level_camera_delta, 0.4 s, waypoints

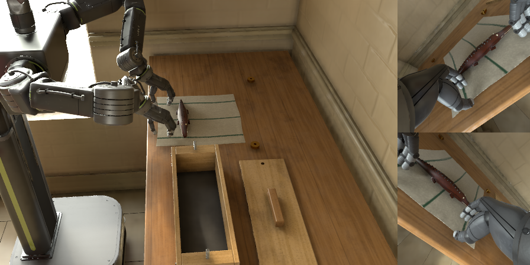R -125 876 1114, 2 100 0, 100 -2 7, 32, tips 13 17 104, 18 61 105, 3 62 105, -10 62 102, -23 64 92. L -136 877 1283, 2 100 0, -100 2 -7, 32, tips 13 -17 104, 18 -61 106, 3 -62 105, -11 -62 102, -24 -64 92. Base. Camera 893, 0 62 78, 100 0 0

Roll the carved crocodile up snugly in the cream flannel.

R498505500500500499501t500499500i500500500m500500499r500500500l500500500 L499503499500500498501t500500500i500500499m500500500r500500500 B500500500
